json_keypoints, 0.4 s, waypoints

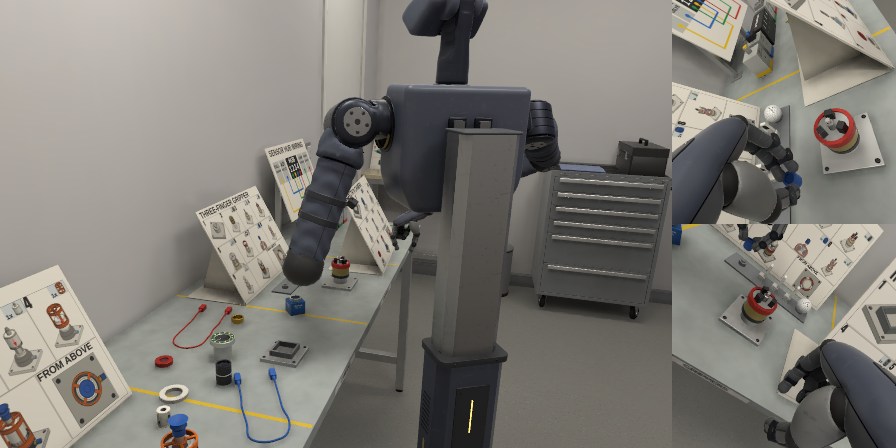R 432 -66 125, 1 0 -100, 53 85 0, 16, tips 15 25 124, 15 69 126, 7 43 74, -10 40 66, -21 39 60. L 412 212 134, 0 -2 -100, -99 16 0, 9, tips 15 -35 124, 24 -59 126, 6 -58 125, -10 -43 56, -22 -42 51. Base. Camera -1066 547 632, 93 -24 -26, -24 -97 2
{"right": {"points": [430.8, -66.2, 245.2, 422.2, -81.5, 125.1, 441.2, -50.8, 125.2], "thumb": [14.8, 24.9, 124.3], "index": [15.3, 68.6, 125.7], "middle": [6.6, 43.5, 74.0], "ring": [-9.8, 40.3, 66.1], "little": [-21.5, 39.2, 59.7]}, "left": {"points": [411.6, 214.3, 253.6, 397.7, 214.7, 133.6, 426.1, 210.2, 133.7], "thumb": [14.8, -34.7, 124.0], "index": [24.0, -59.1, 125.5], "middle": [5.6, -57.8, 124.9], "ring": [-10.4, -42.7, 56.1], "little": [-22.3, -42.0, 50.5]}, "base": [0.0, 0.0, 0.000]}

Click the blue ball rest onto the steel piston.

{"right": {"points": [430.6, -66.4, 245.0, 422.0, -81.6, 125.0, 441.0, -50.9, 125.1], "thumb": [15.0, 25.5, 124.6], "index": [15.1, 68.0, 125.2], "middle": [6.6, 43.6, 74.2], "ring": [-9.8, 40.1, 66.0], "little": [-21.0, 39.2, 59.1]}, "left": {"points": [454.1, 144.5, 254.3, 444.7, 142.8, 134.2, 464.7, 142.3, 134.4], "thumb": [15.9, -40.7, 122.1], "index": [22.8, -54.0, 123.9], "middle": [6.1, -55.3, 123.8], "ring": [-10.2, -42.5, 56.4], "little": [-22.0, -42.0, 50.4]}, "base": [0.0, 0.1, 0.000]}
